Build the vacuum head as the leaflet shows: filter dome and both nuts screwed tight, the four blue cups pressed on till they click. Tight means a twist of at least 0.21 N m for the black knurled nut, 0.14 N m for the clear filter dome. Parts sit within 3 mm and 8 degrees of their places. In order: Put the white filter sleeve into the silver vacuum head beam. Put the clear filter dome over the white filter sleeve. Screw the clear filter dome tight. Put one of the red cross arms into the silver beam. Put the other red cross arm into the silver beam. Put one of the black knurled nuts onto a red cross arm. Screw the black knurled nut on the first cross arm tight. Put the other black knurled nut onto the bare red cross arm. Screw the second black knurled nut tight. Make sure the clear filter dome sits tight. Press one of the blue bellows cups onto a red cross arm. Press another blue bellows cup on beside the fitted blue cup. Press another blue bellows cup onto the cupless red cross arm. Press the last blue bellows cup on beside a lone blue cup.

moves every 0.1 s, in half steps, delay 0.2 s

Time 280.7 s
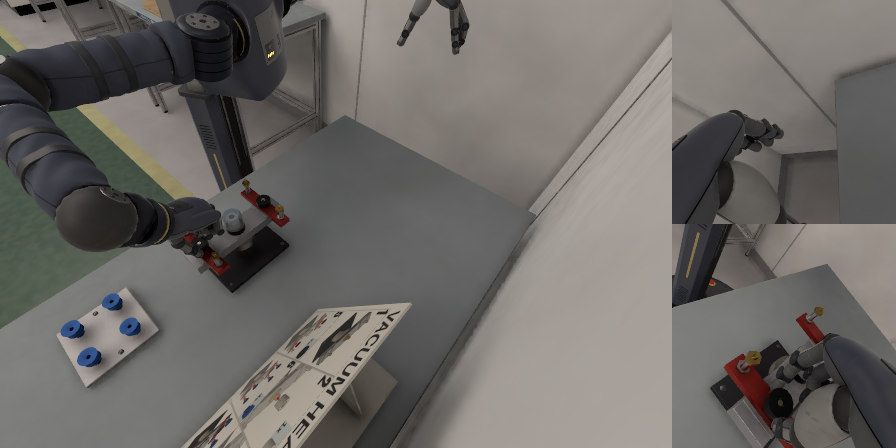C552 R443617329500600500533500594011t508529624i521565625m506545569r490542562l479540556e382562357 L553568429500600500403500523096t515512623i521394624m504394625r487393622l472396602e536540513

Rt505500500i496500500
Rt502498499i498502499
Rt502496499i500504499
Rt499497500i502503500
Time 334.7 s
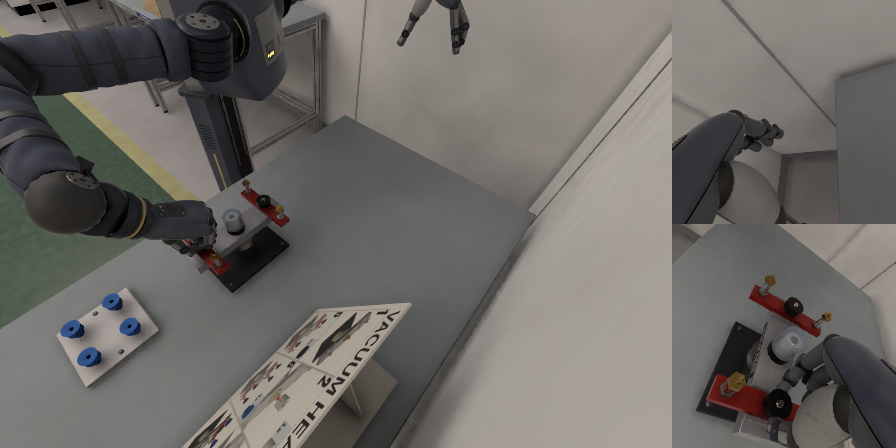C552 R443618329499600501581500559013t512527624i516565625m507545562r490543555l478542551e372559367 L553568429500600500403500523096t515512623i521394624m504394625r487393622l472396602e536540513

R500500498500520500500t508514497
R500498500500520500500
R500500500500492500500t510514497
hold
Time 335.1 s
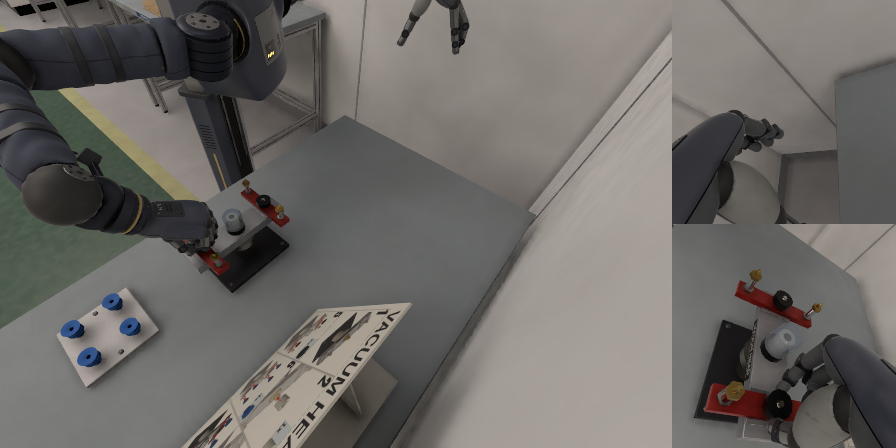C552 R443618329499600501589500546013t510527624i517564625m507545562r490543555l478542551e370558370 L553568429500600500403500523096t515512623i521394624m504394625r487393622l472396602e536540513

Rt512514497i500488497
hold
hold
R500500500500500500500t505507499i500494499
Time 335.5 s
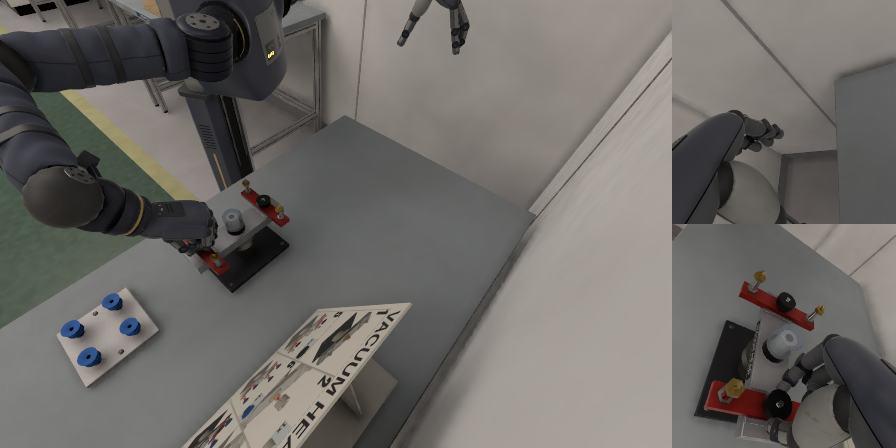C552 R443618329499600501585500553013t511527624i516564625m507545562r490543555l478542551e371559369 L553568429500600500403500523096t515512623i521394624m504394625r487393622l472396602e536540513

Rt501500500i501500500
Rt500498500i500501500
Rt500497500i500503500
Rt501496500i500504500
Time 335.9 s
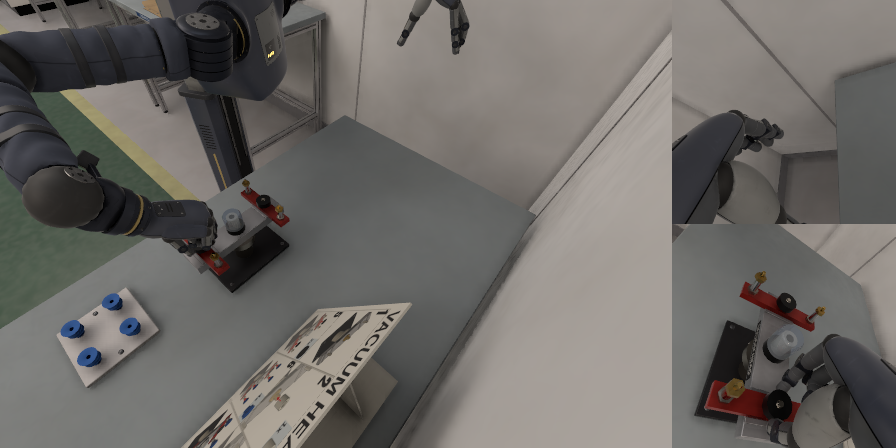C552 R443618329499600501584500554015t510525624i517566626m507545562r490543555l478542551e371559369 L553568429500600500403500523096t515512623i521394624m504394625r487393622l472396602e536540513

Rt502496500i500505500m500499503r500499502l500499501
Rt503497500m500499506r501496504l501497503
Rt503499500i499502500m499500507r500499505l501498506
Rm499500506r500499503l501499504
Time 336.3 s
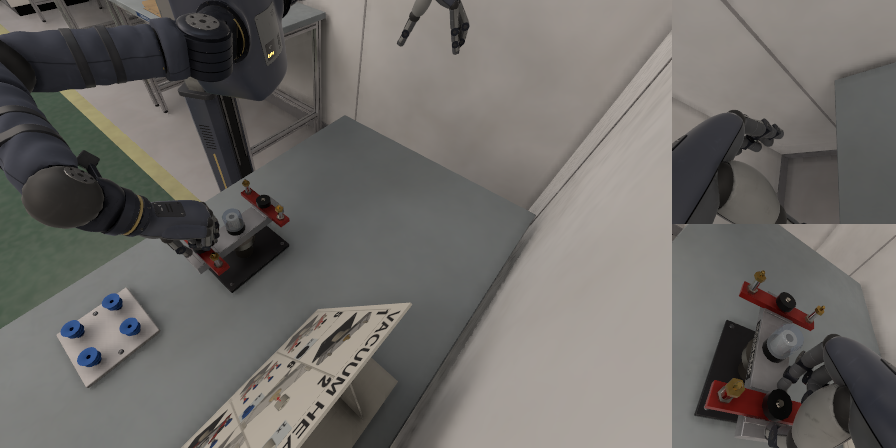C552 R443618329499600501585500553021t512521624i516571626m507544565r490542557l478541552e371559369 L553568429500600500403500523096t515512623i521394624m504394625r487393622l472396602e536540513

Ri499501500m499500505r500500506l500500502
Rm500499504l500500502
Rr500499505
Rm500500502r500500502
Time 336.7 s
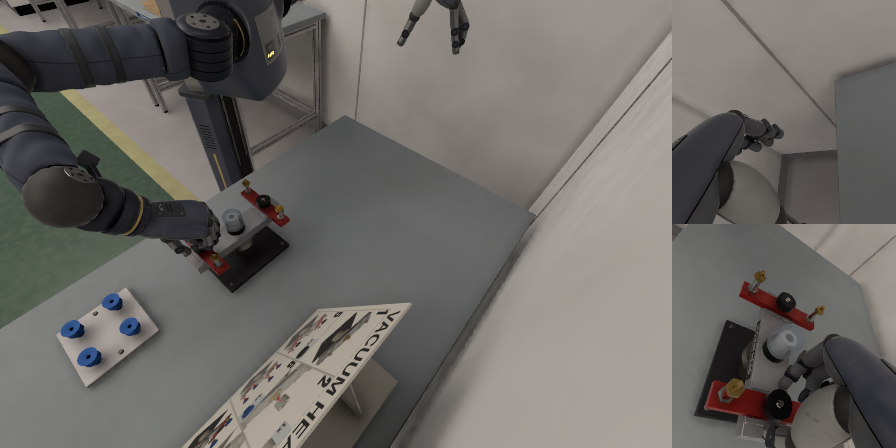C552 R443618329499600501585500553022t514521624i515572626m506544572r490540564l478540556e371559369 L553568429500600500403500523096t515512623i521394624m504394625r487393622l472396602e536540513

Rl500500502
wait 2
R500500500500498500500
R500500500500496500500l501499501
hold
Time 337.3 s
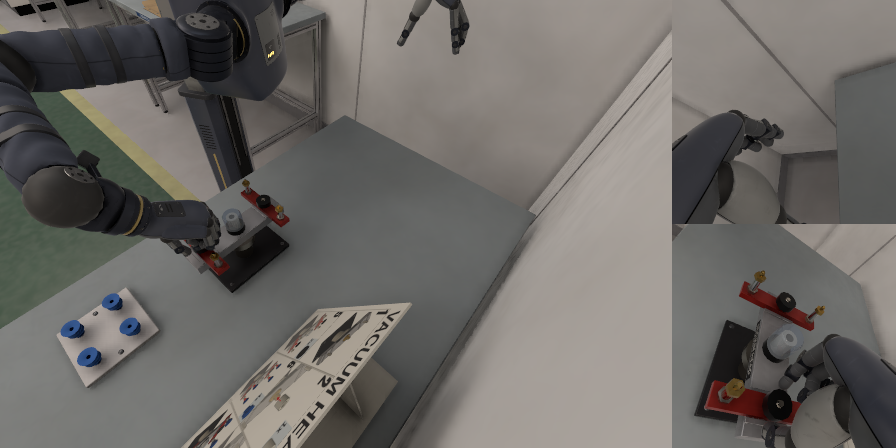C552 R443618329499600501585500553022t514521624i515572626m506544574r490540566l478540559e371559369 L553568429500600500403500523096t515512623i521394624m504394625r487393622l472396602e536540513

hold
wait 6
Rt501505500i500494500
hold
Rt501505500i500493499
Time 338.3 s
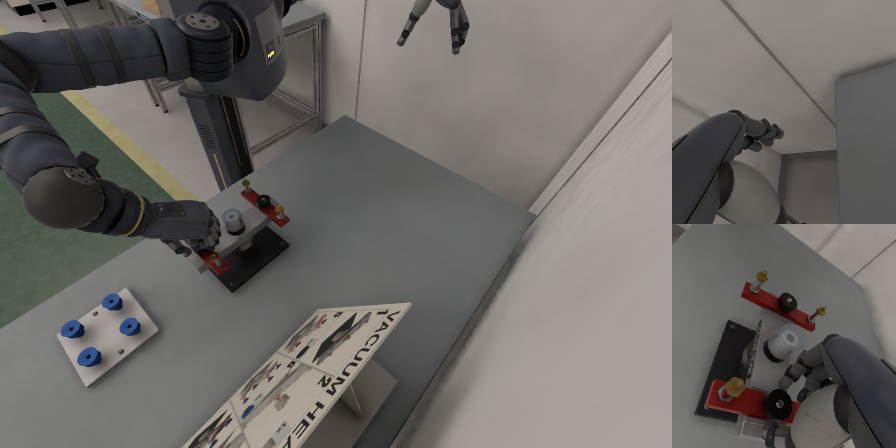C552 R443618329499600501584500555021t514522624i515572626m506544574r490540566l479539560e372559368 L553568429500600500403500523096t515512623i521394624m504394625r487393622l472396602e536540513

Rt500499500i500493499
Rt500501500i499498500
Rt501511498i501488497m500500499r500500499l500501499
Rt502522494i503479493m500500497r500500497l500500497
Rt503529490i505472488l501500497
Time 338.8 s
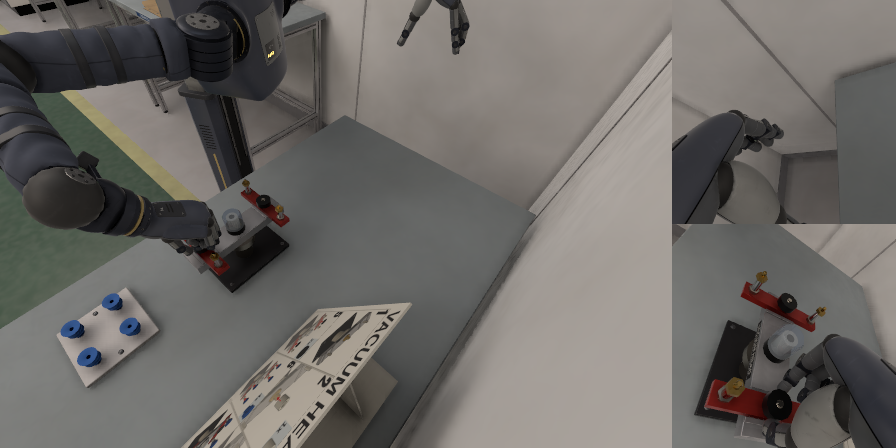C552 R443618329499600501584500555015t515525624i515566626m506544574r490540566l479539560e372559368 L553568429500600500403500523096t515512623i521394624m504394625r487393622l472396602e536540513

Ri505473489m500500497r500500497l501500497
R500498500t504528490i505472488m500500497r500500497l501501497
Rm500500497
Ri505472489m500500497r500500497l500500498
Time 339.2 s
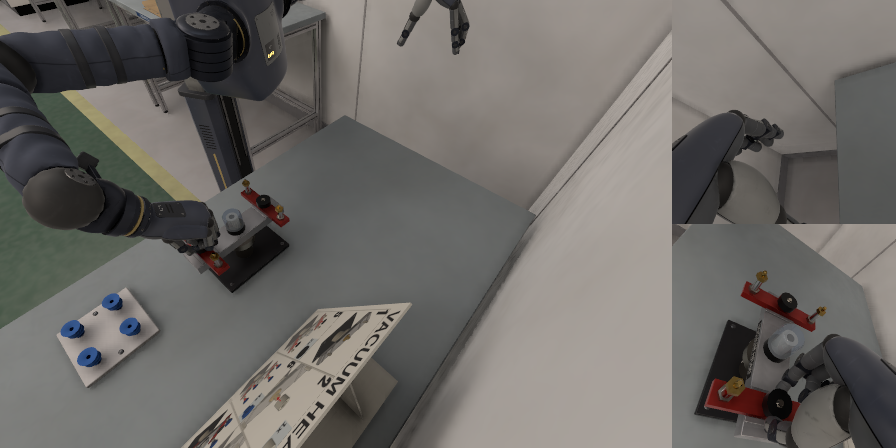C552 R443618329499600501584500555012t514527624i515564625m506544570r490540562l479539556e372559368 L553568429500600500403500523096t515512623i521394624m504394625r487393622l472396602e536540513

Rm500500497r500500497l500500498
hold
Rm500500497r500501498l500501498
hold
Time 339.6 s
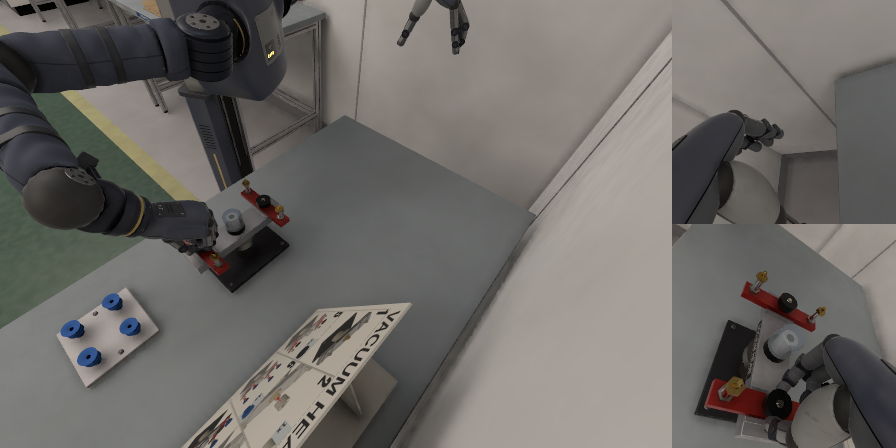C552 R443618329499600501584500555012t514527624i517564626m506544566r491540558l479540553e372559368 L553568429500600500403500523096t515512623i521394624m504394625r487393622l472396602e536540513

hold
Rm500501498r499501499l500501499
hold
hold
Rr500501499
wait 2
R500498500500504500500
R500498500500512500500
R500498502500518500500
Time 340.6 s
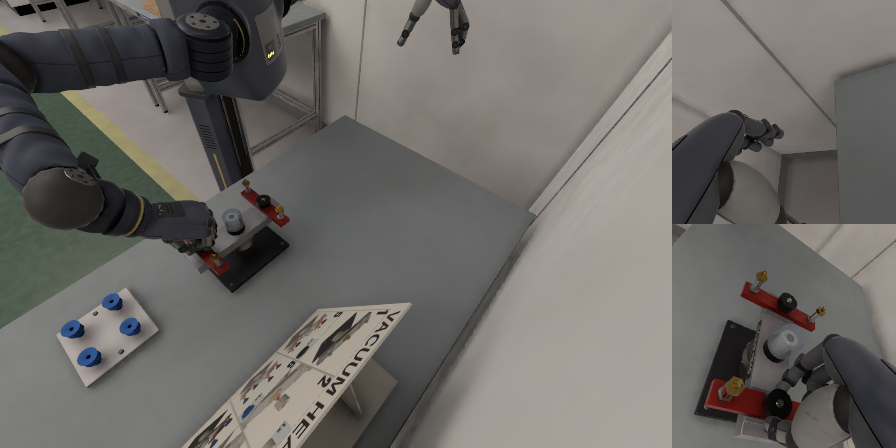C552 R443618329499600501584500554013t514527624i517564626m506545563r490542556l478541551e372559368 L553568429500600500403500523096t515512623i521394624m504394625r487393622l472396602e536540513

R500500500500520500500
R500500500500520500500
R500498500500520500500
R500498502500520500500
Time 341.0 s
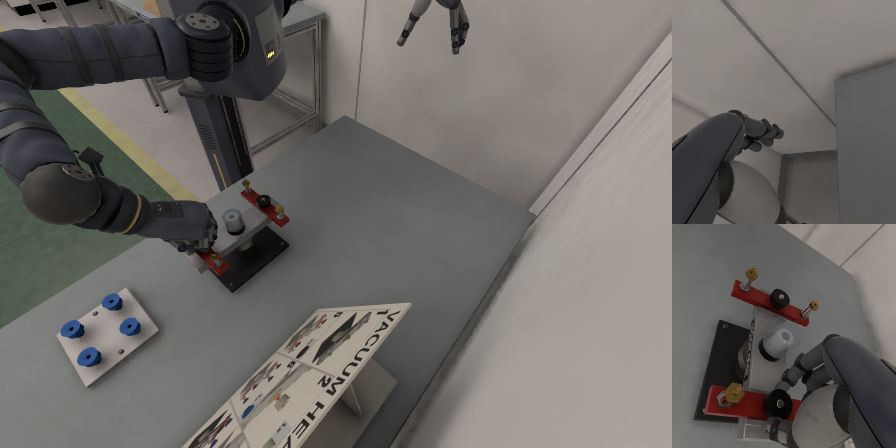C552 R443618329499600502590500543013t512527624i517564626m506545563r490542556l478541551e370558371 L553568429500600500403500523096t515512623i521394624m504394625r487393622l472396602e536540513

R500498502498520500500
R500498502498520500500t508525492i502475490r500501499
R500498502500522500500t510528490i503473488
R500498502500520500500i504474489
